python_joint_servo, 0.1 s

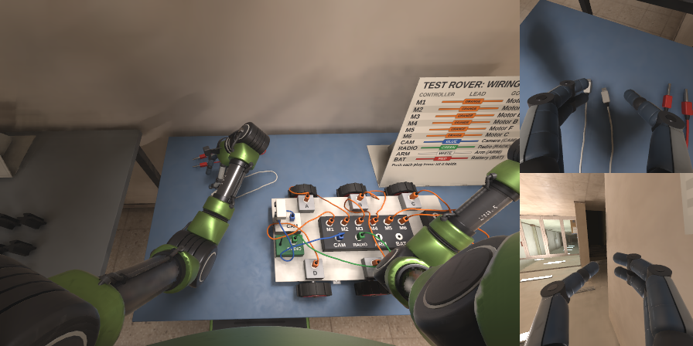R joints 50 16 118 -66 -75 -58, 345 -770 1217, 29 -94 -19, 95 30 -6, 20, tips 0 -19 145, 12 18 146, -12 18 147. L joints -25 18 83 -46 -98 -156, 512 149 902, -37 51 -78, 90 40 -17, 50, tips 0 34 145, 12 -33 147, -12 -33 146. Torso joints 658. Base. Head -1 60. Camera 100 -4 1647, 50 -1 -87, -3 -100 0
right.servo_j([0.874, 0.274, 2.055, -1.157, -1.316, -1.006])
right.gripper.move(0.020)
right.move_thumb(0.000, -0.019, 0.145)
right.move_index(0.012, 0.018, 0.146)
right.move_middle(-0.012, 0.018, 0.147)
left.servo_j([-0.444, 0.319, 1.454, -0.804, -1.719, -2.730])
left.gripper.move(0.050)
left.move_thumb(0.000, 0.034, 0.145)
left.move_index(0.012, -0.033, 0.147)
left.move_middle(-0.012, -0.033, 0.146)
torso.move(0.658)
base.move(0.000, 0.000, 0.000)
head.move(-0.026, 1.047)

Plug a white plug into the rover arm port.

right.servo_j([0.874, 0.273, 2.057, -1.156, -1.316, -1.006])
right.move_middle(-0.012, 0.019, 0.147)
left.servo_j([-0.463, 0.403, 1.207, -0.810, -1.737, -2.735])
left.move_thumb(0.000, 0.033, 0.145)
left.move_index(0.012, -0.032, 0.147)
left.move_middle(-0.012, -0.032, 0.146)
